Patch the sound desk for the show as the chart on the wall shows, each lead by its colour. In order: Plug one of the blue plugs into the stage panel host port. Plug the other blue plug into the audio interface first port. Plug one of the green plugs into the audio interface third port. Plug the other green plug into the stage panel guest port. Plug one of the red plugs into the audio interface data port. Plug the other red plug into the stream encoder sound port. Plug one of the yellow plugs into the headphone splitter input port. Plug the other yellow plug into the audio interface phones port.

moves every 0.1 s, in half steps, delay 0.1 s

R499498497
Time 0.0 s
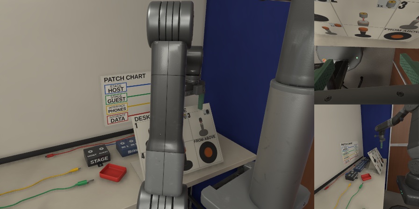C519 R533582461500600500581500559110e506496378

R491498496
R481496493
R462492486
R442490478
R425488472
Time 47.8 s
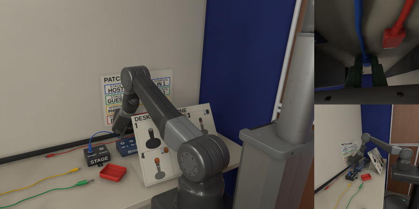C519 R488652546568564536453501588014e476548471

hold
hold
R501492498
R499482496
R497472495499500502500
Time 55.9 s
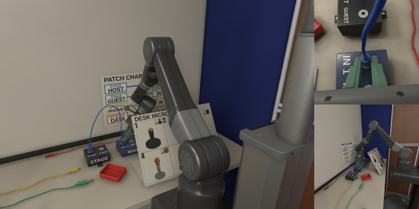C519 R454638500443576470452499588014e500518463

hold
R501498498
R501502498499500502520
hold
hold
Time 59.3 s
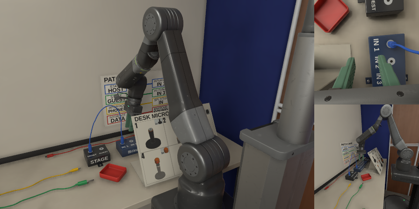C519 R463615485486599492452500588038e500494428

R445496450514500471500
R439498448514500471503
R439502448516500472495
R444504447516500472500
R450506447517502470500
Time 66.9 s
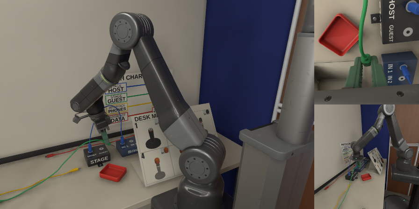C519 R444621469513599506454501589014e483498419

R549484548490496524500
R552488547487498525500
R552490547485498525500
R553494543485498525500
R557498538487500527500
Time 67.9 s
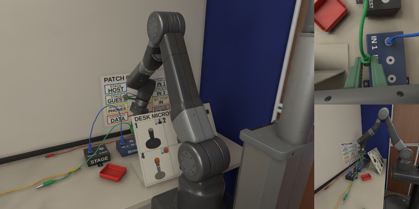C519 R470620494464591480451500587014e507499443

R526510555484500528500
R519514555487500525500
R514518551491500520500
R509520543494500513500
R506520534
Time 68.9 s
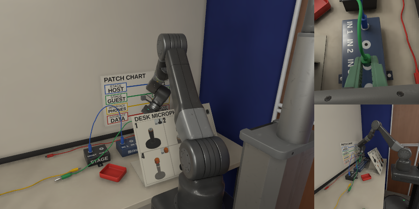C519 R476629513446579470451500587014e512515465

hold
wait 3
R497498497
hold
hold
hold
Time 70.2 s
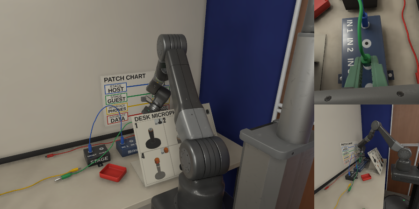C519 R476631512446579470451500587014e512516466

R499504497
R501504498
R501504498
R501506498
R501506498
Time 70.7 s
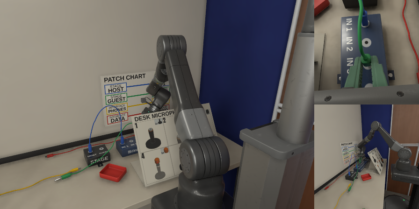C519 R476632512446578470451500587014e512517467

R501506498
R503506499
hold
hold
hold
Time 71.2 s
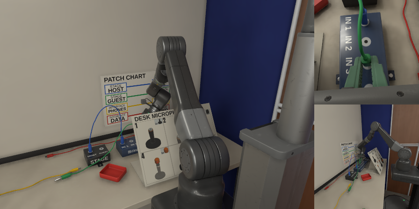C519 R476634512445578470451500587014e512517468

hold
R501504498
R501508498
R501512498
R501512498
R501512498
R501512496
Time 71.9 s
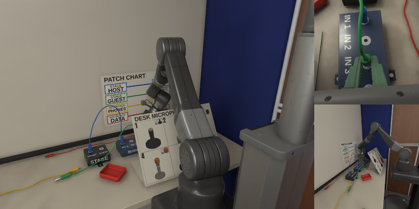C519 R476636512445578470451500587014e511519469

R501514496
R501516496
R499514496
R501512496
R501512496
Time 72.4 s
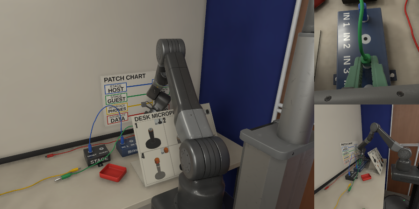C519 R476638512445578470451499587014e511520470

R501514496
R501512496
R501512498
hold
hold
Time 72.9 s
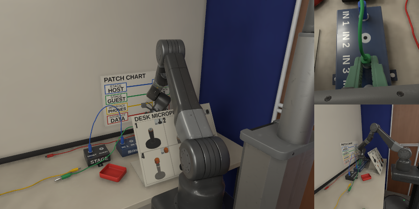C519 R476639512445578470451499587014e511521471

hold
R501508496
R501502496
R501498498
R501494498
R501492498
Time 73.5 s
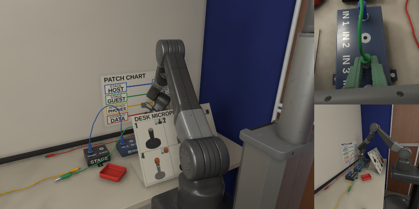C519 R475639512446578470451500587014e511521470

hold
hold
R503496499
R503500499500500500520
hold
hold
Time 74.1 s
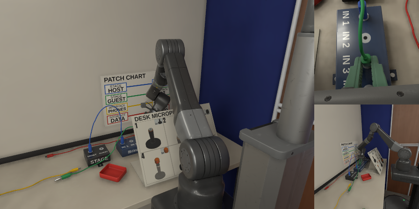C519 R475639512446579470451500587014e511520470

hold
hold
hold
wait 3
R503496499
R504490499
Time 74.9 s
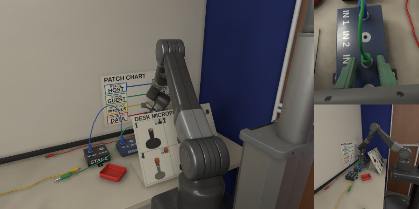C519 R476639513446579470451500587034e511520470

R508482501
R511476504
R515470505
R518466508
R516468508
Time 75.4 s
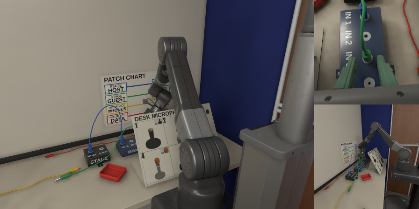C519 R479632514446579470451500587034e514517468

R513474504
R509482503
R506488502
R503492499
R501496498
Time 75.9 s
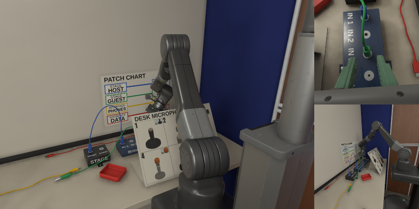C519 R482628516446579470451500587034e515515467

hold
hold
R501494498498504499500
R501486496494508498500
R502474494491514495500
R502466494488520492503
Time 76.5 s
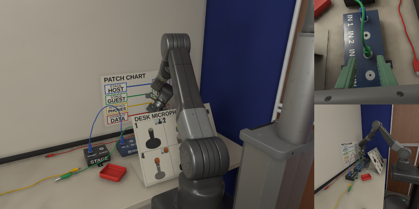C519 R482625515446579470457504590034e516514465

R504458495484524490500
R506454496482526490497
R506450496481528487500
R504450493481528487500
R499452491481528487500
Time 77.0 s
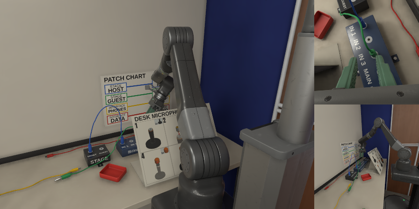C519 R483613514447580471482523596031e517507459

R493454489480530489500
R486454485480530489500
R480458477480528491500
R477460473480528491500
R475460473480528489500
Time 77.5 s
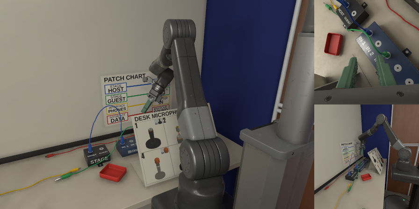C519 R479601510447579471511541590031e517502451

R474458472480528489500
R472458470480528491500
R474460470480528491500
R474462472480528491500
R473462474480528491500
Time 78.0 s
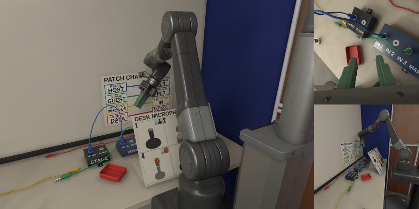C519 R471590503446579470538554575031e516496441

R473460474480530491500
R473460474480530491500
R472464471480528491500
R466472470480528491500
R463480466478528490500
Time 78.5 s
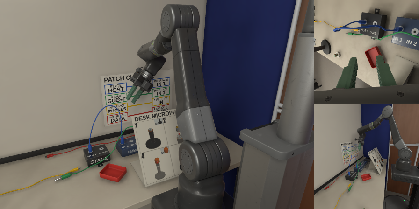C519 R463581496445578470561562549031e516492433

R459486465478528490500
R456492462480528491500
R455492457480528491500
R457492458478528490500
R457492458478528490500
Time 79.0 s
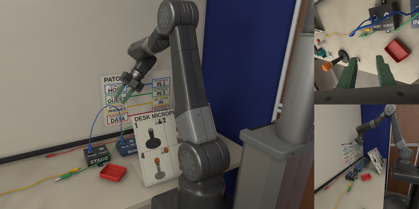C519 R451578486444577469576562518031e513490427

R457494458480528491500
R457494458480526491500
R456494460478526490500
R456496462478528490500
R454496461480528491500
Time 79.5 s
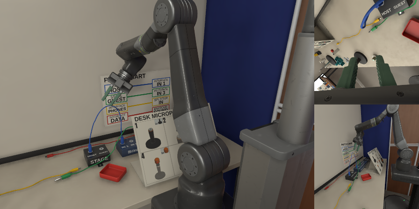C519 R438577476444576468582555485031e511489421

R455500459478528490500
R455508459478528490500
R454518461478526490500
R454526461478526490500
R450536460476526490500
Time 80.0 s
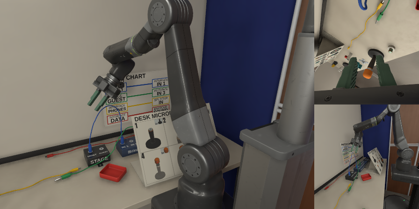C519 R425581465443575467579540454031e506489419

R448542459476526490500
R448546459476524490500
R449546457476524490500
R450544460476526490500
R451544463476526490500
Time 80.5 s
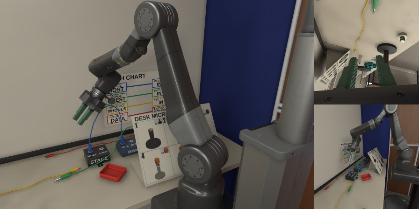C519 R410593455442573464568519429031e496493421

R457548464478522490500
R461548466479520493500
R469552473485516495500
R479556480491512497500
R487560487494506498500
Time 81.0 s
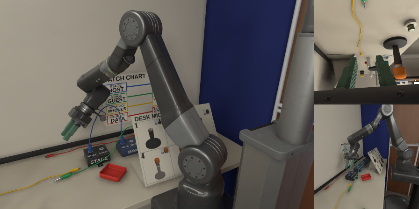C519 R400608447441571462555501417031e484500424

R494564494497502501500
R497566497
R498566499
R498566499
R498564499499500502500
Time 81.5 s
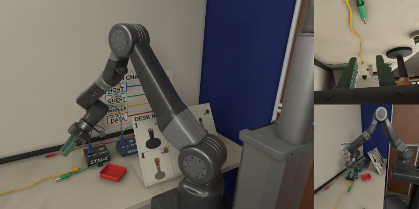C519 R398627446440570461555500416031e474509431

R499558497
R497548495
R497534495
R499520496
R503510499
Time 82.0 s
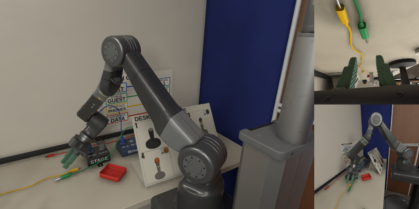C519 R397639446440570461555500416031e468516435

hold
hold
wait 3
R504496499
hold
hold
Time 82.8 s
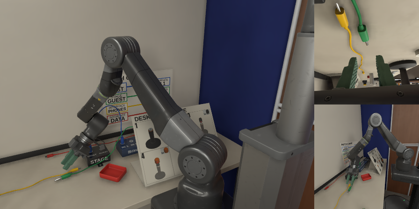C519 R398639446440570461555500416031e468516436

hold
R502504501
R502510501500500500503
R502518501497498501500
R502524501497496501497
R501528503499496502500
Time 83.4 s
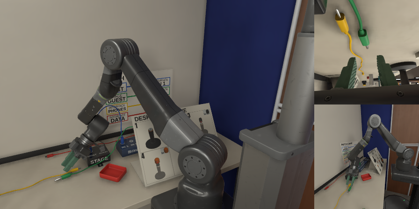C519 R397643446440569459556500417034e466520438

R501528503
R504528501499498502500
R504524499
R503520499
R501514498
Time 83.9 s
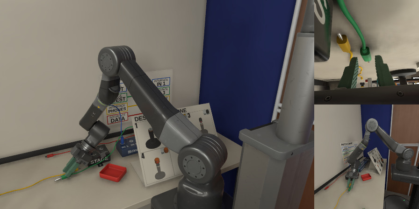C519 R397650446440568458557500418028e463526441

R503510499
R503506499
hold
hold
hold
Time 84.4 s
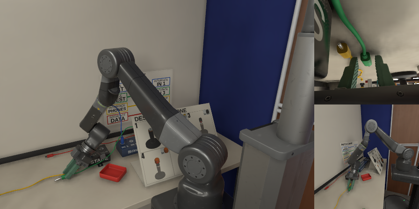C519 R397651446440568458557501418028e463527442

R503502499501500498485
hold
hold
hold
hold
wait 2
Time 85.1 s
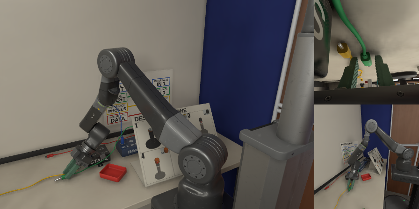C519 R397651446440568458557501418028e463527442

hold
hold
hold
R503500499500500500493
R503500499500500500493
R503500499500500500493
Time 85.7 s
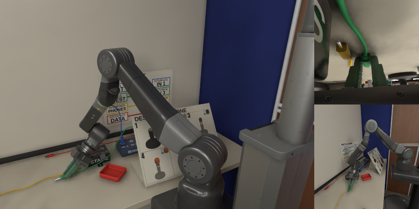C519 R397652446440568458557500418014e462527442

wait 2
R501494498
R501486498501500498500
R502472501504500495500
R506462502506500494500
R508456501510498491500
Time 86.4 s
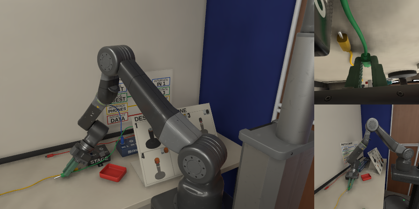C519 R397647446442571460557500418014e464522438

R510456501511496485500
R515458505515494480500
R522462510518492479500
R528466511520490477500
R532466513522488474500
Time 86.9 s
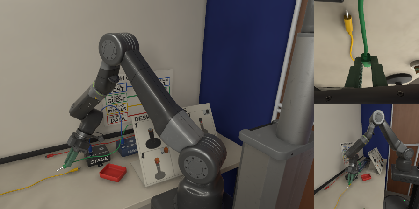C519 R402637448458585468563501422014e469512428

R532466513524488472500
R531466515523488474500
R531468515523488474500
R531470515523486474500
R532474517522484478500
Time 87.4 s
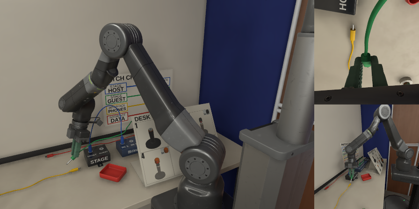C519 R409628452484597485572501430014e472506419

R533478520523482480500
R533484522525480483500
R533488520524476485500
R535490522523476487500
R534490524523476487500
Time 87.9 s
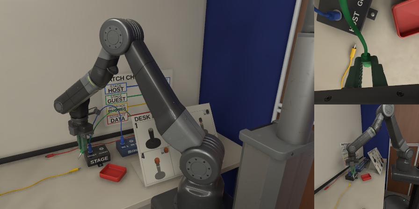C519 R418624458500600505584503446014e474503415

R532490523523476487500
R532490523523474487500
R532490525523474487500
R528492529525476487500
R524496529527478490500
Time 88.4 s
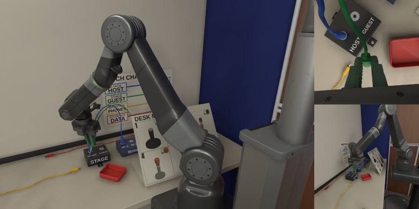C519 R426622465509596528595501468014e475501412

R520498530525476494500
R514500532527476496500
R511502535528476497500
R509502537528476497500
R506502538528476499500
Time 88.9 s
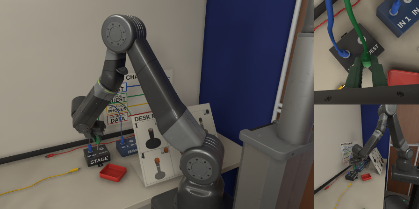C519 R429623474504585553600501490014e475502414

R504504537526478498500
R503506535522480499500
R501510534517486499500
R501514534513490500500
R499516529506494500500
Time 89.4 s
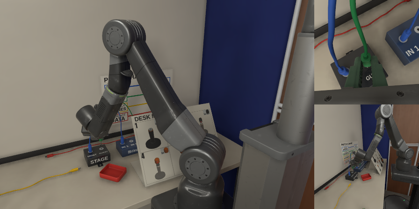C519 R429626484496574567600500506014e474505421

R497514522
R498512512
R501508504
R502504501
R503500499
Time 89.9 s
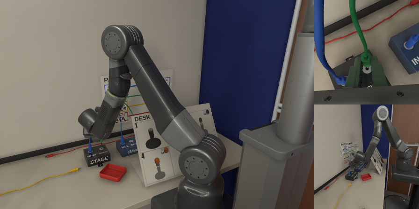C519 R428629487495573568600500507014e472508425

hold
hold
R499500496503500499500
R498504493
R499506496
R503506499
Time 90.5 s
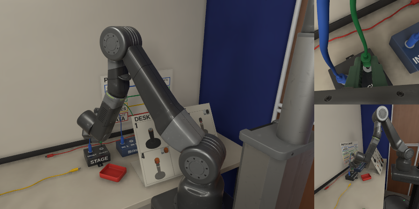C519 R427630486496573568600499507014e470509425

R503504499
R503502497
R503504497
R503504499
R503504499
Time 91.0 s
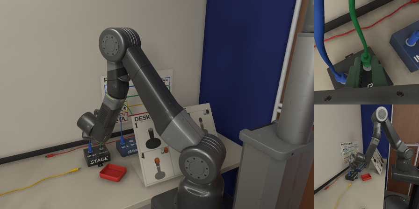C519 R427632486496573568600499507014e470510425

R503504499
R503506499
R503506499
R503502497
hold
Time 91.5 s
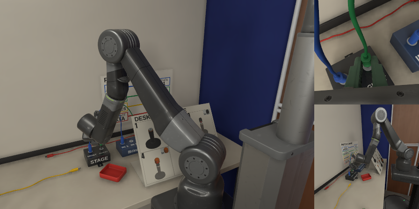C519 R427633486496573569600499507014e469511426

hold
R503504499
R503508499
R503510499
R503512499
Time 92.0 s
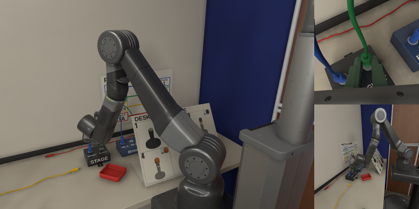C519 R427635486496572569600499507014e468512427

R503514499
R503514499
R503514499
R500516500
R500516500
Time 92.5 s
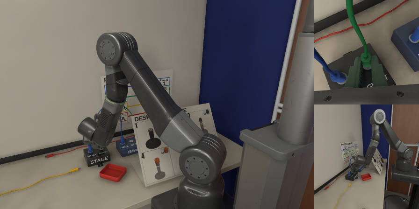C519 R427637486496572569600499507014e466514428

R501514498498500499500
R503512499
R502512501
R502514501
R502512501
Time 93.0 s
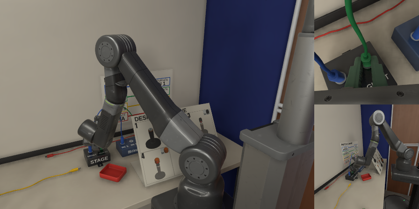C519 R427639486496572569600499507014e465515429

R503514499
hold
hold
R503508499
R503502499
R503498499
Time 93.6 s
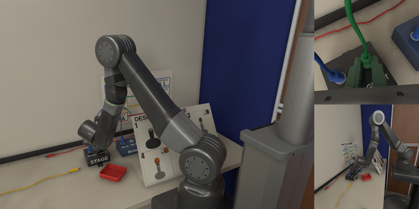C519 R427639486496572570600499507014e466515428

R503494499
hold
hold
R503498497
R501500498500500500514
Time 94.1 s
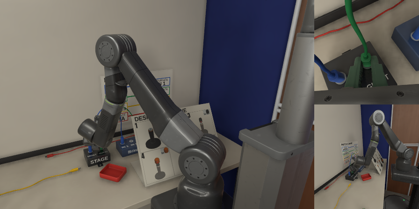C519 R427639486496573568600499507014e466515428

R501500498500500500512
hold
hold
R503500499
hold
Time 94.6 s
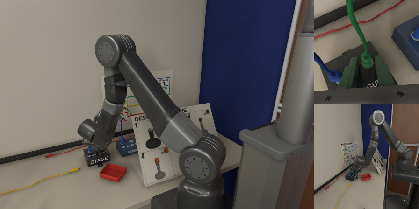C519 R427639486496573569600499507028e465515428

hold
hold
hold
R504496495
R503490492
R502482488
